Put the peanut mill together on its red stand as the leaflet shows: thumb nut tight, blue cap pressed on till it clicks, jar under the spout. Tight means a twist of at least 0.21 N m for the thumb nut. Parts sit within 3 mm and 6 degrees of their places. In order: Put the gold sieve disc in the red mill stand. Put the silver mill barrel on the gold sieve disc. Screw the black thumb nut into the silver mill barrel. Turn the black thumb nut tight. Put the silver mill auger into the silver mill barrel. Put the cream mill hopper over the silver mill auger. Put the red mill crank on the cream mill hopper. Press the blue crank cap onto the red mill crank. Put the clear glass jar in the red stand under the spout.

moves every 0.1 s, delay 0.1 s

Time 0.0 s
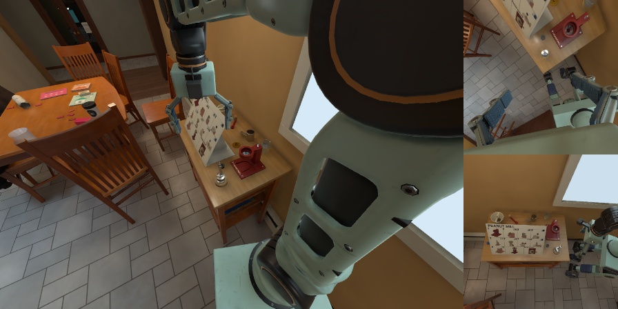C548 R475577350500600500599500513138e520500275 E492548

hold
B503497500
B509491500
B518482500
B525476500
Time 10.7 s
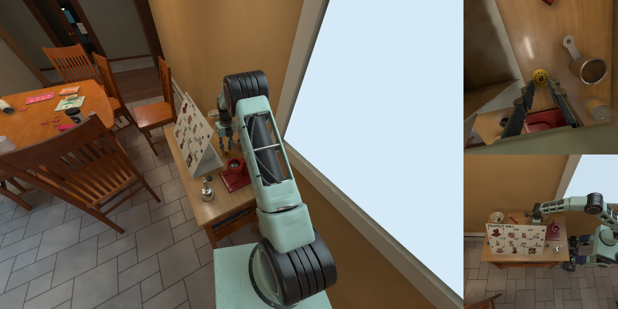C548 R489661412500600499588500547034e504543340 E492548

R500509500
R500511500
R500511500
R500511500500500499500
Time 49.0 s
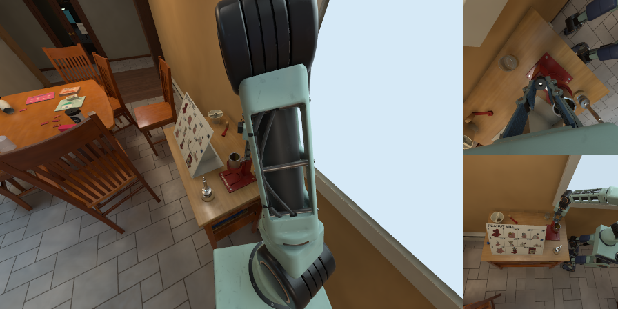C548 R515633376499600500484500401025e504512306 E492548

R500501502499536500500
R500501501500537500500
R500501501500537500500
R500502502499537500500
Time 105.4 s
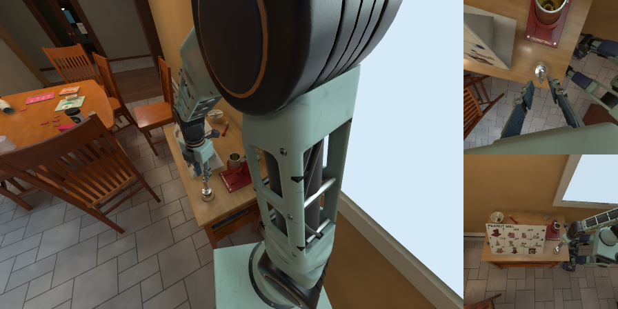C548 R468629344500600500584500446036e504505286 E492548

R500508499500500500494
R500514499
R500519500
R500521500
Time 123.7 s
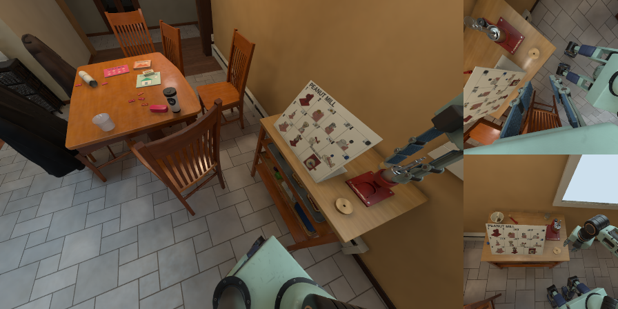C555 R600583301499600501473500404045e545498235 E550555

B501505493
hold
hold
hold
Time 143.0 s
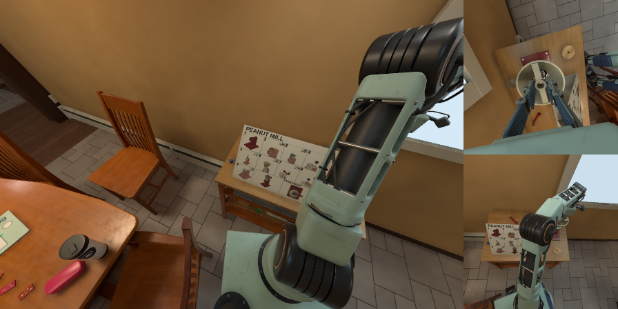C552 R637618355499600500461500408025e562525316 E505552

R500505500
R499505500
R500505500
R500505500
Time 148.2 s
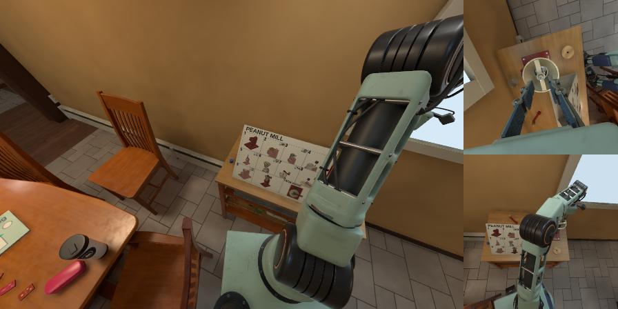C552 R637614355499600500461500408036e562524315 E505552

hold
hold
R498500502499498500500
R495499506499496500500
R491497511500493500500
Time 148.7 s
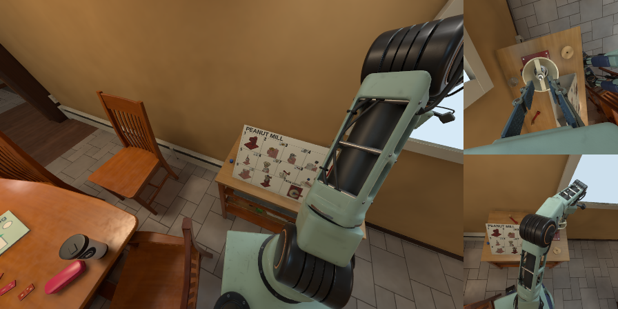C552 R636614356499600499463499407036e561524315 E505552

R488495514500489500500
R484494518500486500500
R481494522500484500500
R480495522500483500500
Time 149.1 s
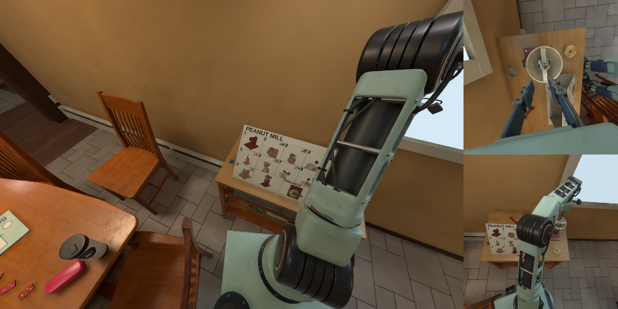C552 R630611364500600499482499402036e559523316 E505552

R481497521500483501500
R482501518500483501500
R481505516500483500500
R480506516501483500500
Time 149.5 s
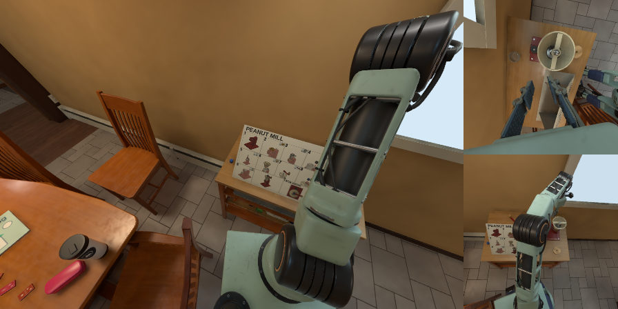C552 R622611371499600499505499400036e557524317 E505552

R481506516500483500500
R483507515500483500500
R482507516500483500500
R481506516500484500500
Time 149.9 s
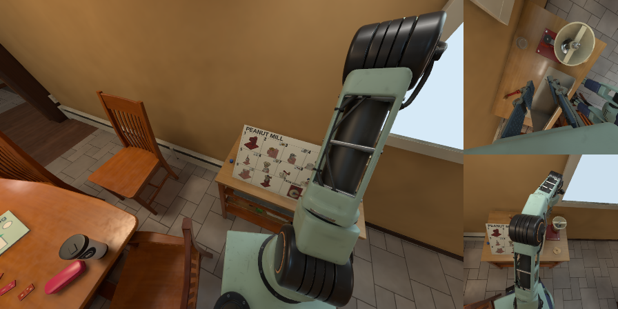C552 R614614378500600499531499405036e554524318 E505552

R480506516500483501500
R481507516500483501500
R482506516501483500500
R482506516501483500500
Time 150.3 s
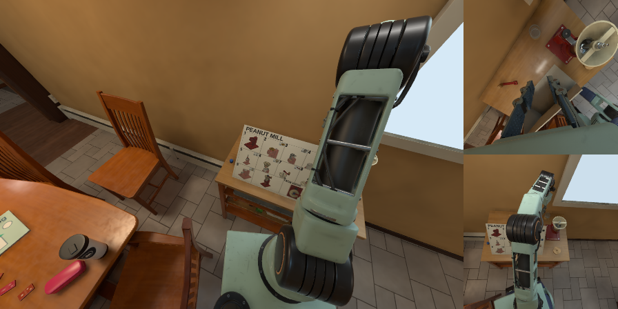C552 R606617385499600499554499416036e552525320 E505552

R481506515500483500500
R481507515500483500500
R481507515500483500503
R481507515500483500500
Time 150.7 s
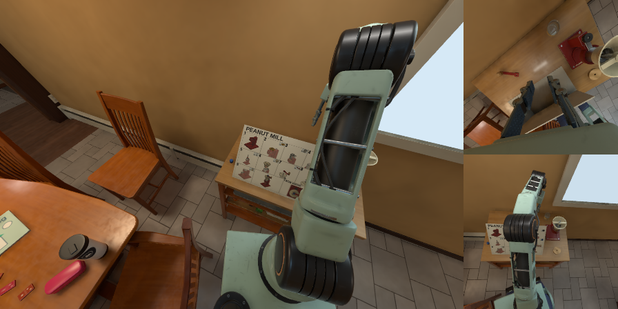C552 R598619392500600499574499433036e551526322 E505552

R481507516500483500500
R481507516500483501500
R482508515500484501500
R483511514501484500500
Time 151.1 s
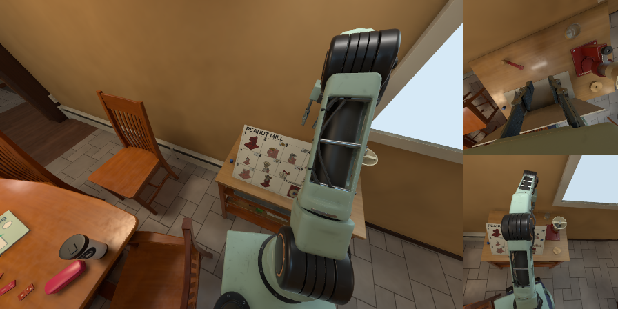C552 R590622399500600498589500454039e549529325 E505552

R483514513501483500500
R485517511500483500500
R487519510500483500500
R487522509500483500500
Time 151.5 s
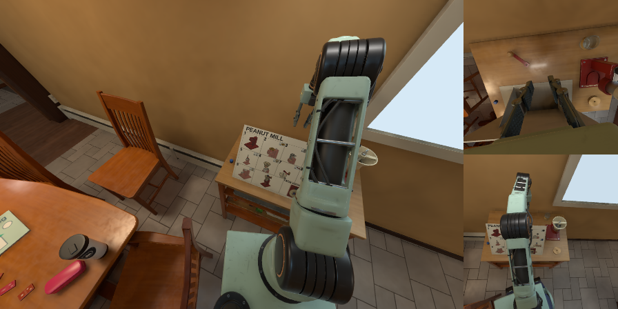C552 R583629404500600498598500478039e548532328 E505552

R487522510501483500500
R487522509501483500500
R487522509500483501500e496512509
R486522509500483501500e496513510
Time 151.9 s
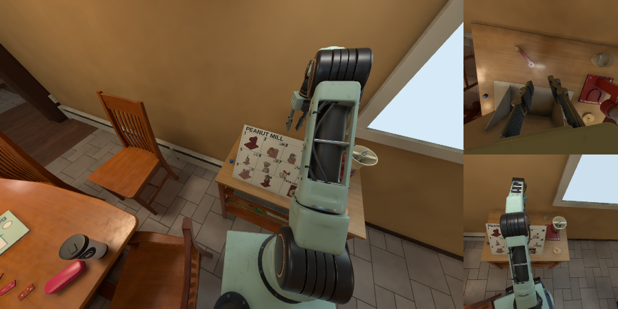C552 R578639408500600499600500504039e548537332 E505552

R486522509500483500500e498512508
R488523508501485500500
R489526508501487500500
R492531506500489500500
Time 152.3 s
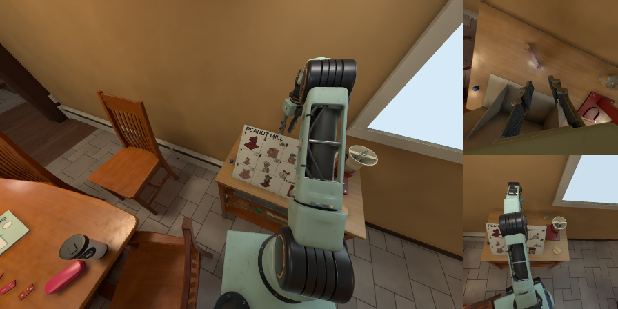C552 R572649412500600499596500528039e547543336 E505552

R494535503500492500500
R497538502501495500500
R498539501501497500500
R499536501500498500500
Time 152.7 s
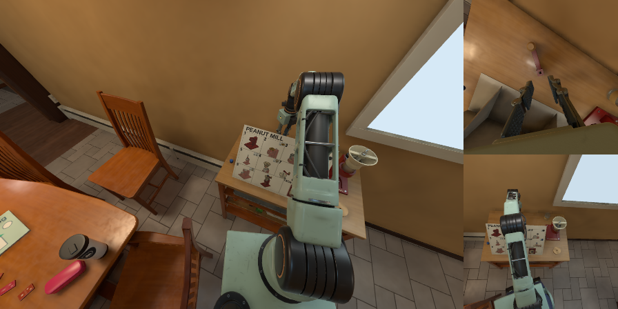C552 R569667414500600499592500539039e548553341 E505552

R500529501
R500520500501499500500
R499513499
R500505500
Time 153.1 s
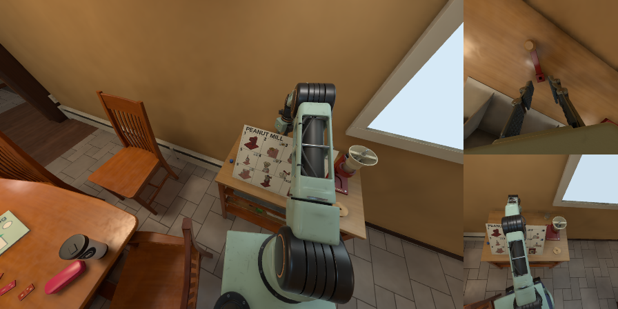C552 R569676414500600499591500540039e548559343 E505552

R500502500
hold
hold
R500502500
R500506500500500500497
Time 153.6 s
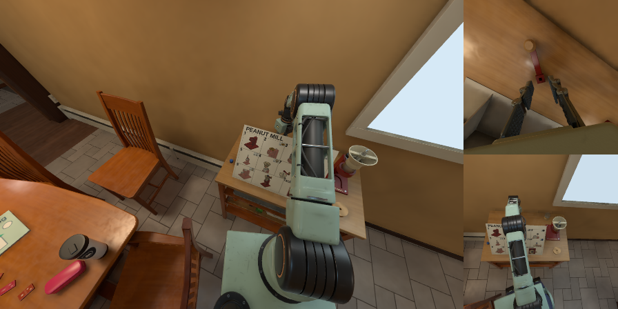C552 R569677414500600499591500540039e549559343 E505552

R500510500
R500513500500500500496
R500514500
R500513500
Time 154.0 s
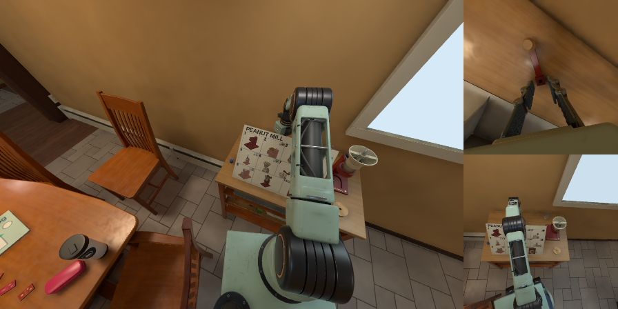C552 R569682414500600499591500540035e549562344 E505552

R499510500
R499506500
hold
R500501500
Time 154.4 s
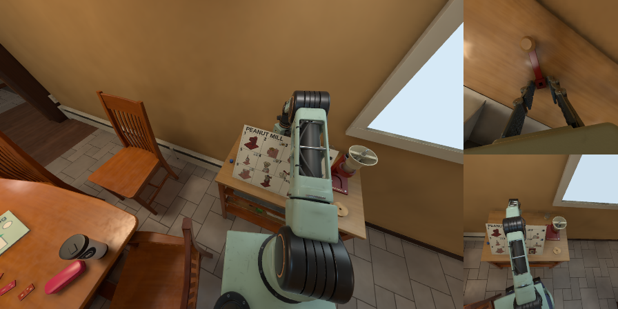C552 R569686414500600499591500540035e549565345 E505552

hold
hold
R500500500500501500477
hold
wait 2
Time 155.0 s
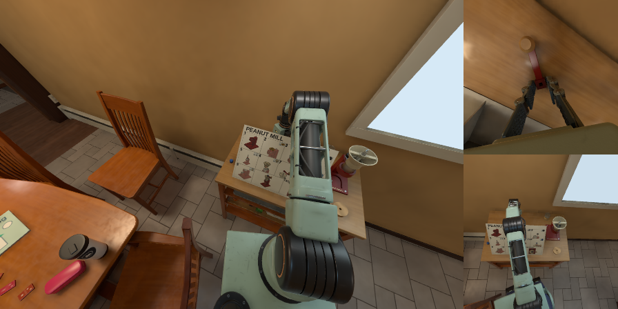C552 R569686414500600499592500540025e549565345 E505552

hold
hold
hold
hold
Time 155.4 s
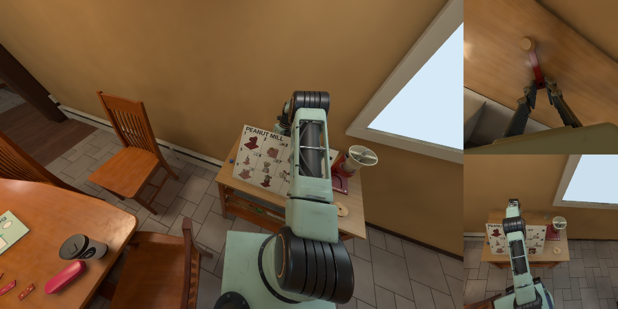C552 R569686414500600499592500540022e549565345 E505552

R500495500
R500488499
R500479499
R501472500500501500500
R501464499500502500500
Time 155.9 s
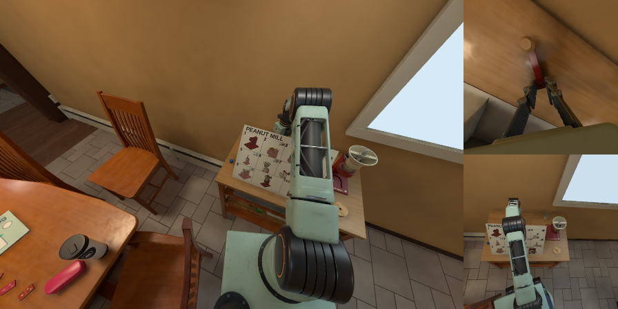C552 R569679414500600500592500540022e548559343 E505552

R502458499500502500500
R502455499500502500500
R502456499500502500500
R503459498500504500500
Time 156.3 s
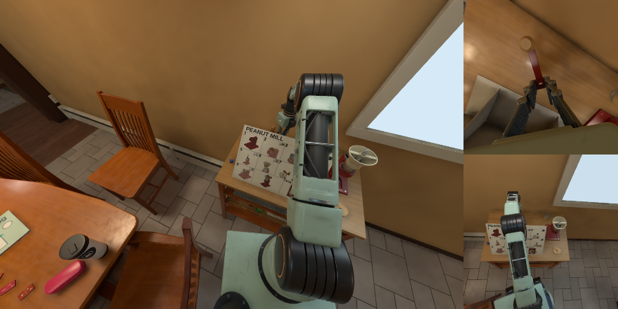C552 R570663413500600500593500537022e548550340 E505552

R505461496500507500500
R508467493499511500500
R511472491499515500500
R513474490500517500500
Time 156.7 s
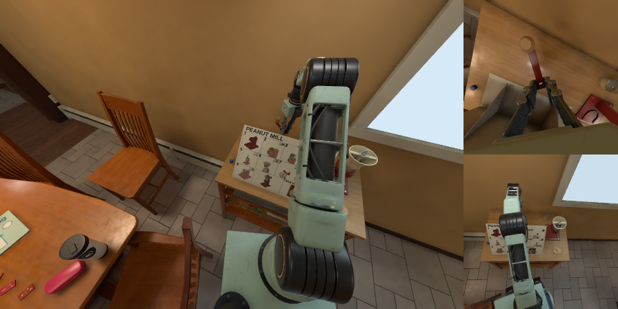C552 R572647411501600500596499527022e547541335 E505552

R513474489500517500500
R514473489500517500500e497487491
R513474490500518500500
R512474491500518500500
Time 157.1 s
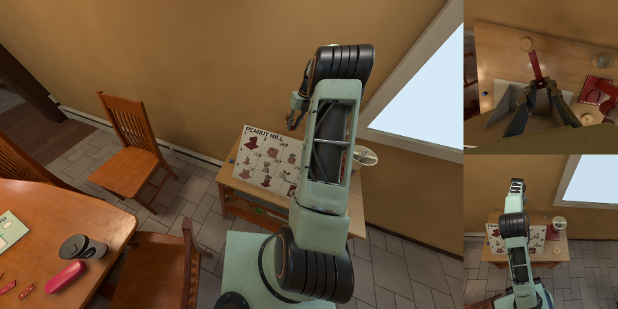C552 R578634406501600500600499498022e546533329 E505552

R513474491500517500500
R514476490500517500500
R514476489500517500500
R515481487500517500500
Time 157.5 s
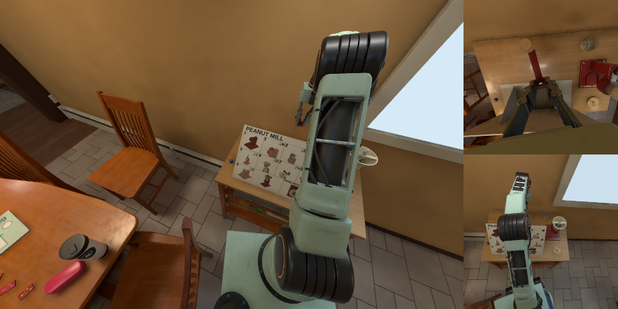C552 R583624402501600500597499474022e546529326 E505552

R516485486500517500500
R518489485499517500500
R519491484500517500500
R519492484500517500500
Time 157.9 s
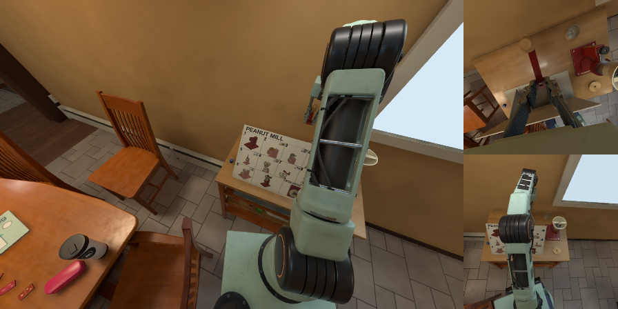C552 R590617396501600500587499450022e547526322 E505552

R518492485500517500500
R519491485500518500500
R519491484500517500500
R519491484500517500500
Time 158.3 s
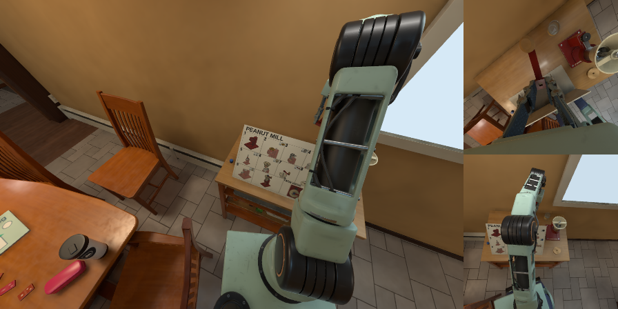C552 R598613389500600500570500429022e549523319 E505552

R518492484500517500500
R518492484500518500500
R519491484500518500500
R520491484500517500500
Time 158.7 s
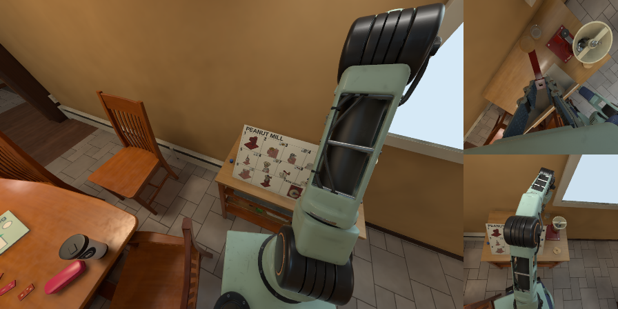C552 R606610382500600500549500413022e550521317 E505552

R520492484500517500500
R519492484500518500500
R518492485500517499500
R518491485500517499500
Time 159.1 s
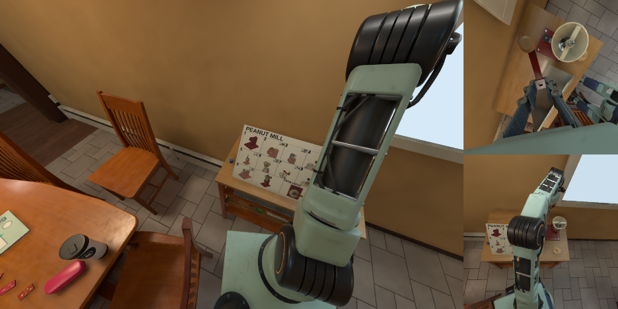C552 R615606375499600500525500403022e553521315 E505552

R518492484500517500500
R519493483500517500500
R520494482500518500500
R521495482500518500500
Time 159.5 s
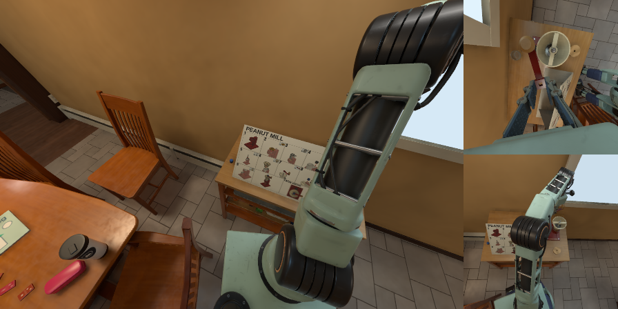C552 R622603368500600500499500400022e555520313 E505552

R521498481500517500500
R521500480500517500500
R520501480499516499500
R516505484499512499500
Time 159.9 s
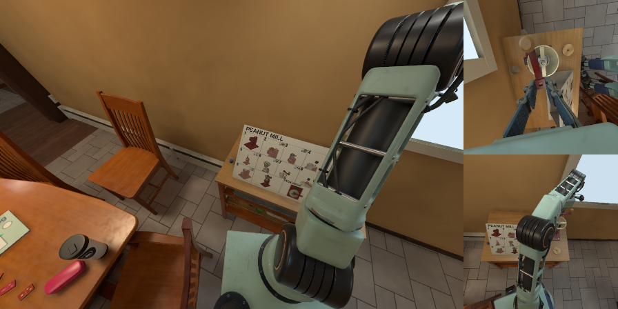C552 R631602360499600501472500404022e559521312 E505552

R510509490500508500500
R506510495
R502509498
R500506500
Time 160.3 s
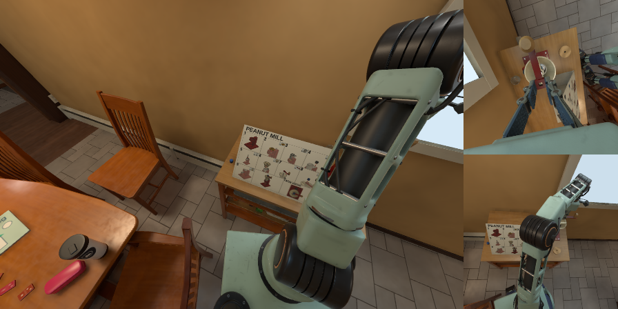C552 R637605355499600500459500409022e561522312 E505552

hold
hold
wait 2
R500500501
R500501501
